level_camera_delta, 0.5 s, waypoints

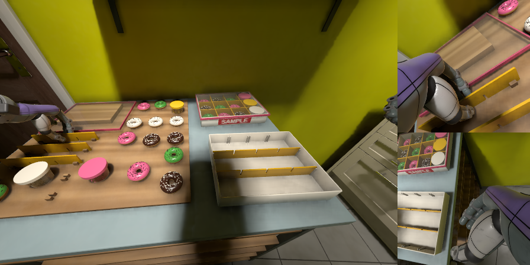R 420 139 219, -65 61 -46, -2 59 81, 39, tips 15 20 124, 21 74 125, 4 74 125, -12 75 122. L -432 283 319, 0 100 4, 8 4 -100, 14, tips 15 -33 124, 24 -61 125, 6 -61 125, -10 -40 66. Base. Camera 320, 0 65 76, 100 0 0

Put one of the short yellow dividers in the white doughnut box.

R500500500t500500500i500500500m500500500 L500500500500500500487t501489497i499505499m500505499r500499498 B500500500
